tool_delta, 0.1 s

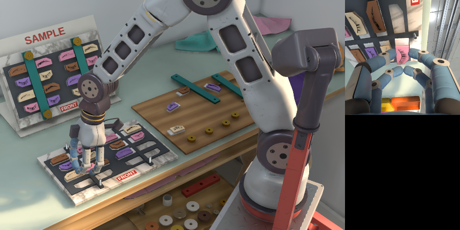R -186 975 1092, -17 98 -10, 52 0 -86, 19, tips 18 -17 146, 18 18 147, -18 9 143, -18 -6 142. Base. Camera 1051, 3 59 81, 100 -5 0

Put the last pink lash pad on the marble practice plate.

R481505511497499488485t500507498i500489496m500500500r500500500 B500500500
